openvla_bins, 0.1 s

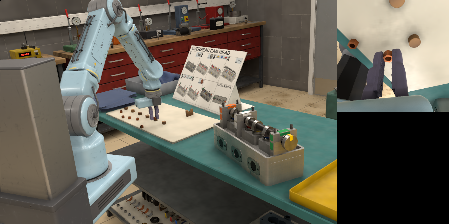R -53 19 1483, 9 94 32, 92 -21 34, 12. Base. Camera 535, -9 -94 -32

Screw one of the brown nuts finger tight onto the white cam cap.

134 119 119 128 128 128 0 128 128 128
